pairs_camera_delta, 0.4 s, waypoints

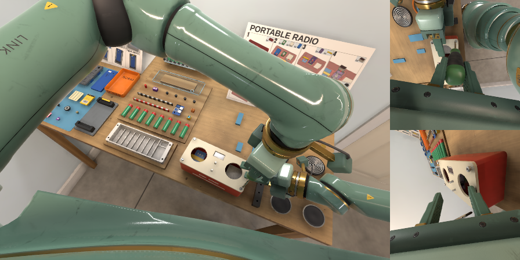R 155 121 553, -81 -13 57, 37 65 67, 49. L 141 81 407, 0 52 85, -69 62 -38, 29. Base. Camera 638, 0 -53 -85

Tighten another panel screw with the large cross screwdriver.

R: position x=+1 y=+2 z=+3 rotation rx=-0.4 ry=+0.4 rz=+0.0 grip=+1 | L: position x=-33 y=-25 z=-6 rotation rx=+0.2 ry=-11.7 rz=-19.0 grip=-9 | base forward=+0 left=+0 turn_left=+0.0
